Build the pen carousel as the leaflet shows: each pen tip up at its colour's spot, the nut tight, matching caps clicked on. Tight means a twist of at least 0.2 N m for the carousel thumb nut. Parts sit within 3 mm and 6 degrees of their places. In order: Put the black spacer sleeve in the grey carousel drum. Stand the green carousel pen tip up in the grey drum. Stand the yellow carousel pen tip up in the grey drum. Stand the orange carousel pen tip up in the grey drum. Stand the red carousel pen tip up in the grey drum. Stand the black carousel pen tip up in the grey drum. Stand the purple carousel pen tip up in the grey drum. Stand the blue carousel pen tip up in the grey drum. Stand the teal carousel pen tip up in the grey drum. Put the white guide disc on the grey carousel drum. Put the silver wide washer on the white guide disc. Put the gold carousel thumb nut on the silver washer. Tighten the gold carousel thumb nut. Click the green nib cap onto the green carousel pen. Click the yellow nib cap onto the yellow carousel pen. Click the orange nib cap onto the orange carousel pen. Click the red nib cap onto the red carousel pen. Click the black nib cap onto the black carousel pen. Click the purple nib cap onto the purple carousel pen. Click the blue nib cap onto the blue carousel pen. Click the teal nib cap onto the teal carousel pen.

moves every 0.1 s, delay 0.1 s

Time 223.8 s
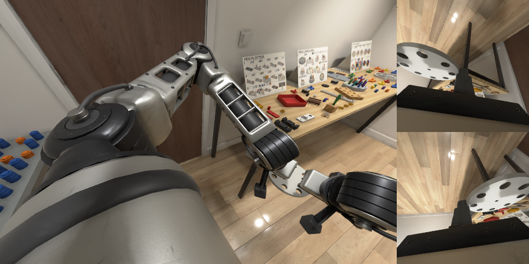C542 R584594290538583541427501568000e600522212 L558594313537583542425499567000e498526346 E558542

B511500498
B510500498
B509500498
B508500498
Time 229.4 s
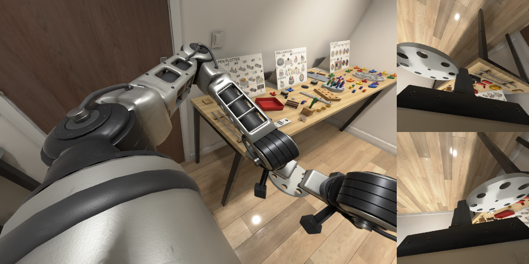C542 R584594290538583541427501568000e600522212 L558594313537583542425499567000e498526346 E558542

B509500498
B510500499
B510500498
B510500498
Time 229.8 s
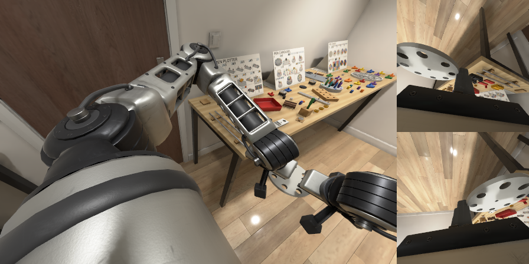C542 R584594290538583541427501568000e600522212 L558594313537583542425499567000e498526346 E558542

B510500498
B510500498
B510500498
B510500498
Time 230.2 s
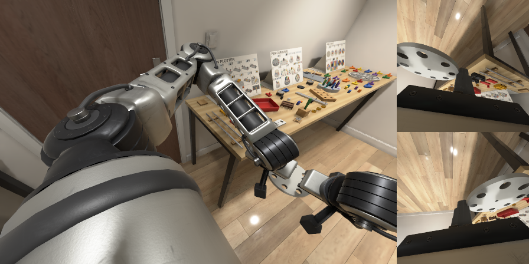C542 R584594290538583541427501568000e600522212 L558594313537583542425499567000e498526346 E558542

B509500498
B507500499
B506500499
B504500499
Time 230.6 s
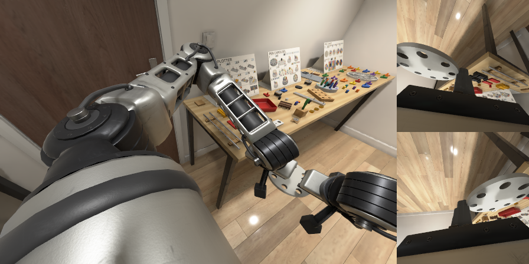C542 R584594290538583541427501568000e600522212 L558594313537583542425499567000e498526346 E558542

B503500499
hold
hold
B502500500
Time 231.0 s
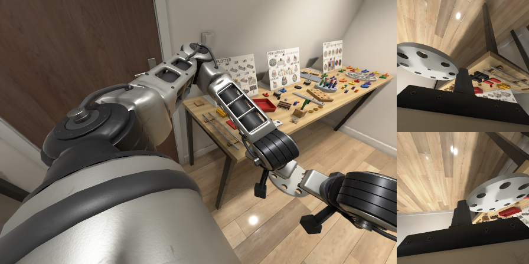C542 R584594290538583541427501568000e601522212 L558594313537583542425499567000e499526346 E558542

B503500499
B505500499
B506500499
B508500499
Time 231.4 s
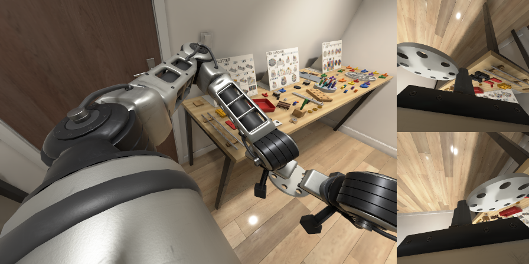C542 R584594290538583541427501568000e601522212 L558594313537583542425499567000e499526346 E558542

B508500498
B509500498
B510500498
B511500498
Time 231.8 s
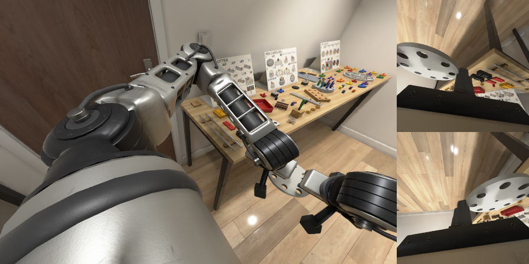C542 R584594290538583541427501568000e601522212 L558594313537583542425499567000e499526346 E558542

B511500498
B510500498
B510500498
B509500498
